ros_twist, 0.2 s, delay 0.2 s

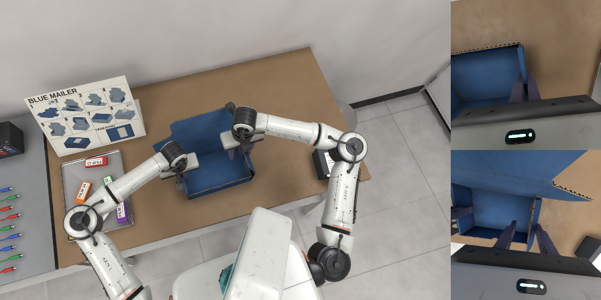R 463 -143 124, 1 0 -100, 0 -100 0, 52. L 466 72 34, 1 0 -100, 0 100 0, 9. Base. Camera 97 40 1181, 35 -12 -93, -31 -95 1

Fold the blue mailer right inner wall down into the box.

right_twist: {linear: {x: 0.000, y: 0.099, z: -0.074}, angular: {x: 0.00, y: 0.00, z: 0.00}}
right_gripper: {position: 0.052}
left_twist: {linear: {x: 0.000, y: 0.000, z: 0.000}, angular: {x: 0.00, y: 0.00, z: 0.00}}
left_gripper: {position: 0.007}
cmd_vel: {linear: {x: 0.000, y: 0.000}, angular: {z: 0.00}}
